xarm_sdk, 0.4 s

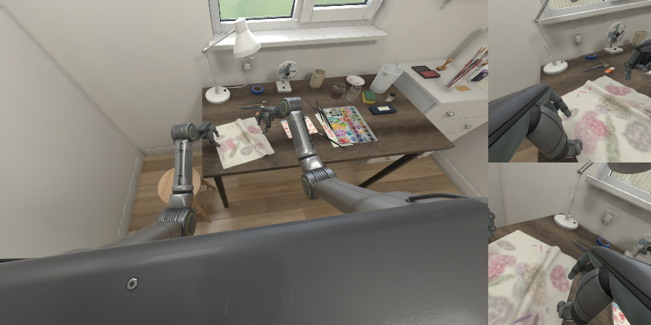R 734 -188 64, -5 20 -98, 98 22 -1, 31, tips 18 22 147, 18 90 149, 7 52 88, -12 48 79, -26 47 71. L 681 56 62, 0 -41 -91, -100 0 1, 32, tips 18 -21 148, 18 -90 149, 7 -52 88, -12 -48 78, -26 -46 70. Camera 124 -10 728, 51 -7 -86, -13 -99 0
right.set_servo_cartesian([733.5, -188.2, 63.6, -179.5, -11.7, 102.4])
right.set_gripper_position(231)
right.move_thumb(17.7, 22.0, 147.4)
right.move_index(18.0, 89.8, 148.9)
right.move_middle(7.2, 52.0, 88.3)
right.move_ring(-11.8, 47.9, 78.8)
right.move_little(-25.7, 46.5, 71.2)
left.set_servo_cartesian([680.8, 56.3, 62.0, 179.5, -23.9, -89.6])
left.set_gripper_position(235)
left.move_thumb(17.7, -21.5, 148.4)
left.move_index(17.9, -89.8, 149.0)
left.move_middle(7.3, -51.9, 88.2)
left.move_ring(-11.8, -47.7, 78.3)
left.move_little(-25.8, -46.3, 70.4)

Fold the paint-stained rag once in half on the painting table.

right.set_servo_cartesian([733.8, -187.2, 25.5, -179.5, -11.7, 102.4])
right.move_thumb(17.5, 21.9, 147.4)
right.move_index(17.2, 89.2, 149.0)
right.move_middle(7.2, 52.1, 88.3)
right.move_ring(-11.8, 48.1, 78.8)
right.move_little(-25.5, 46.5, 71.3)
left.set_servo_cartesian([682.1, 56.5, 24.6, 179.5, -23.9, -89.6])
left.move_thumb(17.6, -21.5, 148.4)
left.move_index(17.2, -89.7, 149.1)
left.move_middle(7.2, -52.0, 88.2)
left.move_ring(-12.0, -48.5, 78.6)
left.move_little(-25.3, -46.2, 70.2)
